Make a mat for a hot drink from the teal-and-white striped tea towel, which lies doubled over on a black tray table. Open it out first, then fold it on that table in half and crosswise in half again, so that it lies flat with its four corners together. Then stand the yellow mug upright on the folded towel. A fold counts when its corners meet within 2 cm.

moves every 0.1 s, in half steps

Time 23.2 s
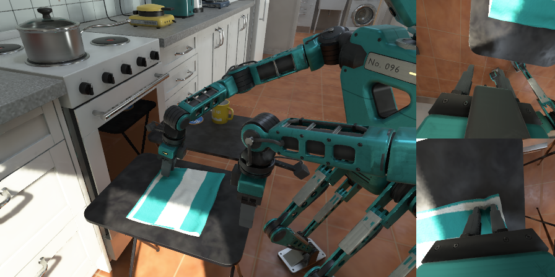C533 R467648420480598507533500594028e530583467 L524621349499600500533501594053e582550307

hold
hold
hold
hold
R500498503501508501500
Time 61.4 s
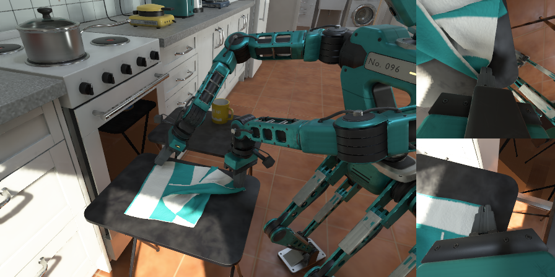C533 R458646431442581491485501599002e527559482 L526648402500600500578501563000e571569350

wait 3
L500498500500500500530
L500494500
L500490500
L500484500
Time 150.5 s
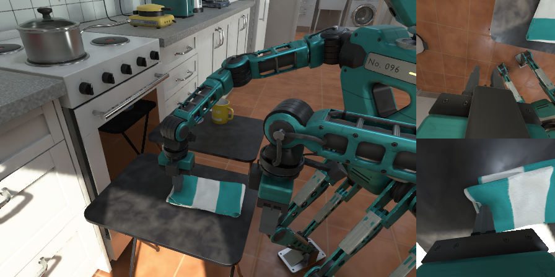C533 R479647399500600500596500473000e524570453 L529606330500600500533501594028e593548294

R503476494e494480503
R500472483
R497478472
R496486459
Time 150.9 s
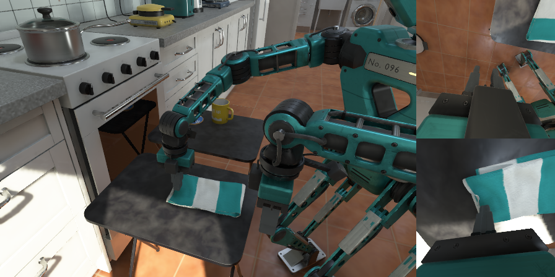C533 R478642394500600500596500473000e523567451 L529606330500600500533500594028e593548294

R494496455
R493508467
R492518486
R492522497
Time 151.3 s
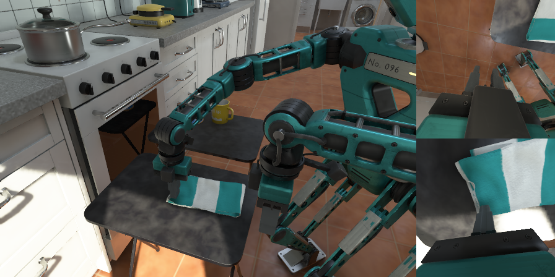C533 R477644388500600500596500473000e524569441 L529606330500600500533501594028e593548295

R494522500
R496518501
R497514500
hold
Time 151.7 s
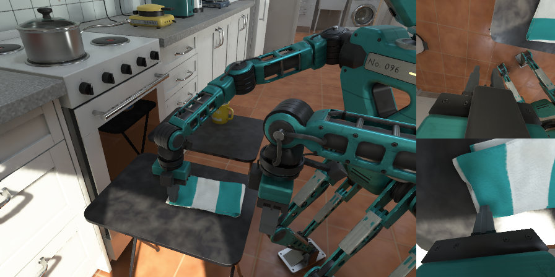C533 R476648388500600500596500473000e525571439 L529606330500600500533501594028e593548294

R500500500
R500490503
R501476507
R508458514
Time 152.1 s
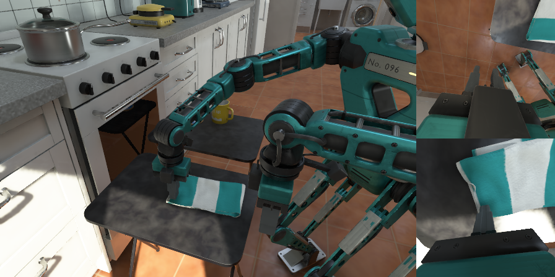C533 R477644389500600500596500473000e524570441 L529606330500600500533500594028e593548294

R514448523
R518442533e488462565
R521442535
R518450533
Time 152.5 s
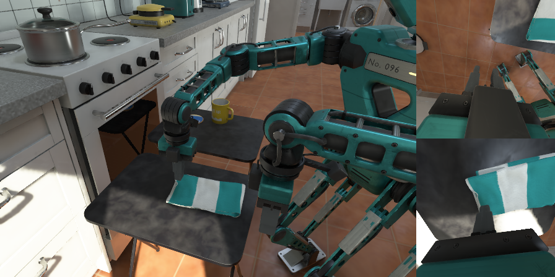C533 R480631396499600500596501473000e522562454 L529606330500600500533500594028e593548294

R513464524
R507480513
hold
hold
hold
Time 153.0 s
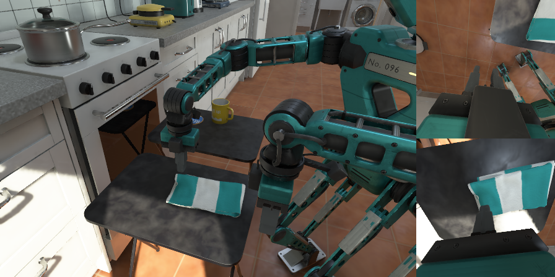C533 R482628399500600500596500473000e522560459 L529606330500600500533500594028e593548294

R507496518500506500540
R513492541500514500540
R518486564499522499540
R524482581499530499540
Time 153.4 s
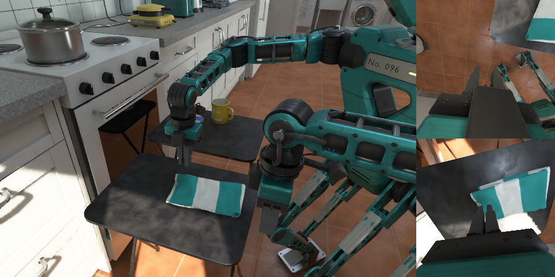C533 R484626407500600500593500464013e523559469 L529606330500600500533500594028e593548294

R528478591500532500540
R528478593500532500540e532482589
R528480593501534499540e539478588
R529480595501534499540
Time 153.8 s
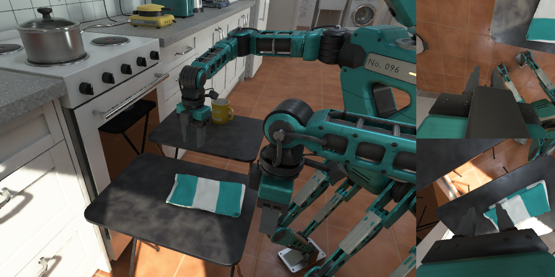C533 R490621428499600500581500441049e530555489 L529606330500600500533500594028e593548294

R528480593501534499540
R528482593500534497536
R528488593499534499500
R527494592500534500500
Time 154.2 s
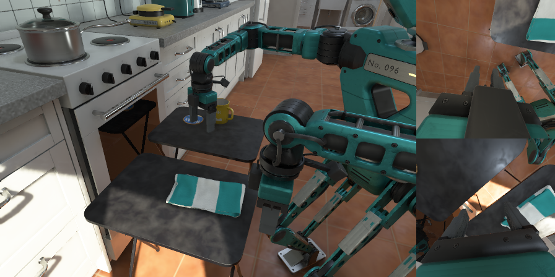C533 R496617446500600500565500424080e543553506 L529606330500600500533500594028e593548294

R528498591501534499500
R527500589501534499500
R527500589500534500500
R527498589500534500500
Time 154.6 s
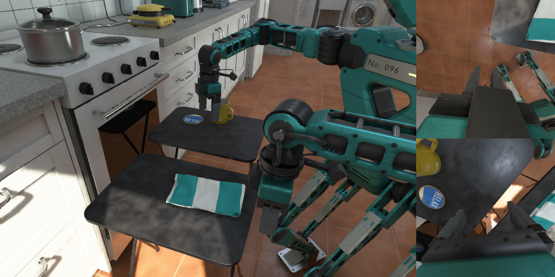C533 R503617469500600500540500408094e557552518 L529606330500600500533500594028e593548294

R527498589501534499500
R527500589501534499500
R525500591500536500500
R527500589500534500500
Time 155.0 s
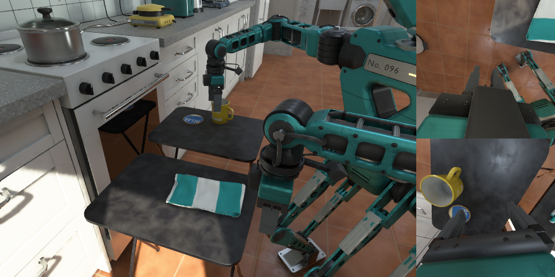C533 R509617489500600500513500401094e572549525 L529606330500600500533500594028e593548294

R528500588500532500500
R525502588500532500500
R521506578501524499500e541502510
R520512565501516499500e534502506
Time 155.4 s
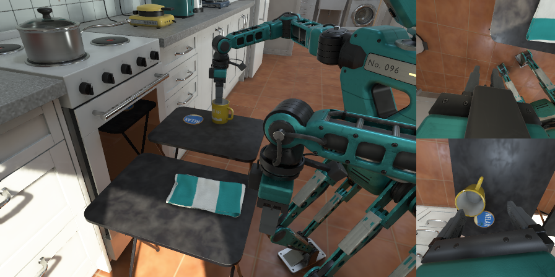C533 R514617508500600500491500400094e584548528 L529606330500600500533500594028e593548294

R515514547500508500500
R511512531
R504506516
hold
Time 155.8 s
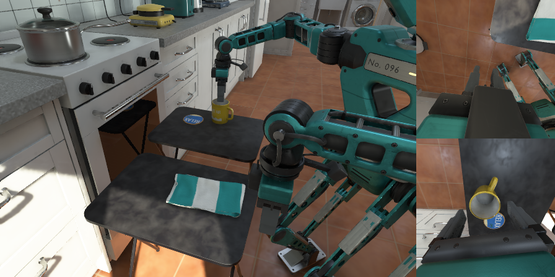C533 R517620516500600500487500401094e587548529 L529606330500600500533500594028e593548294

hold
R500504503
R500510506
R500522508
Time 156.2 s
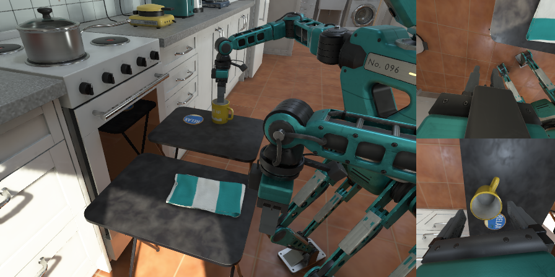C533 R517621517500600500487500401094e587548529 L529606330500600500533500594028e593548294

R500534508
R500546506
R500554503
R500552503
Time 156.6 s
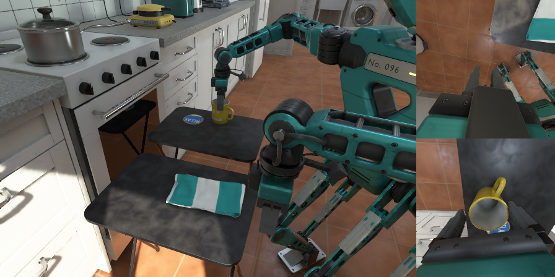C533 R517632518500600500487500401094e584548528 L529606330500600500533500594028e593548294

R500544500
R500532500
R500520500
R500510500
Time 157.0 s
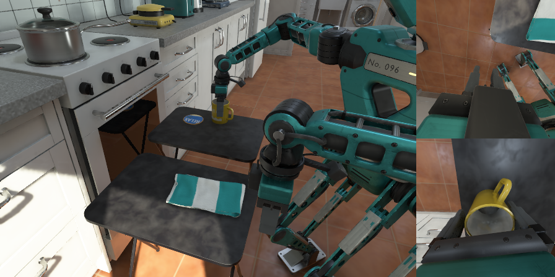C533 R517638518500600500487500401094e581548527 L529606330500600500533500594028e593548294

hold
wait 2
R500500500500500500460
R500500500500500500460
R500500500500500500460
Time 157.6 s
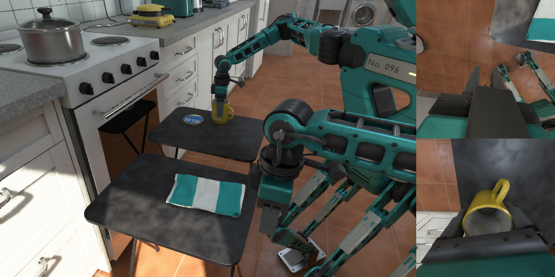C533 R516639518500600500487500401081e580548527 L529606330500600500533500594028e593548294

R500500500500500500460
R500500500500500500490
R500500500500500500490
R500500500500500500490
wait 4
R500490500
R500480497
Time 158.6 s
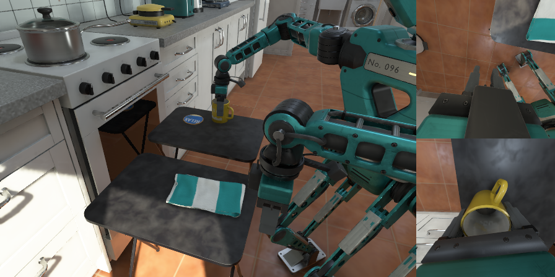C533 R517638518500600500487500401080e581548527 L529606330500600500533500594028e593548294

R499466490
R499456484e518504504
R496454470
R495462452
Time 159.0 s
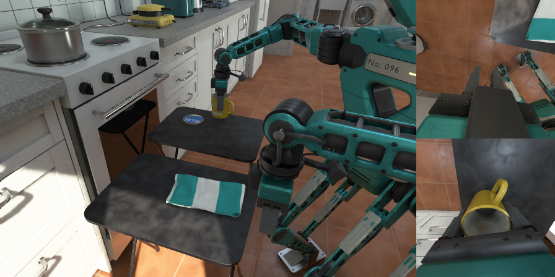C533 R516629514500600500487500401080e584549528 L529606330500600499533501594028e593548294

R493472431
R489478412
R488482402
R488486400
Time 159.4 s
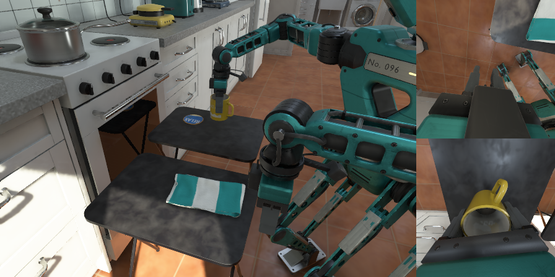C533 R514624496500600500487500401080e577549527 L529606330500600500533501594028e593548295

R489488398
R490488397
R488488397
R489490398
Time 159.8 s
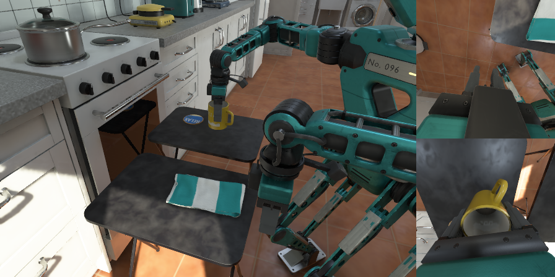C533 R511622473500600500487500401080e564551522 L529606330500600499533501594028e593548295

R488492397
R489496395
R489500395e424506443
R489500398e427502435
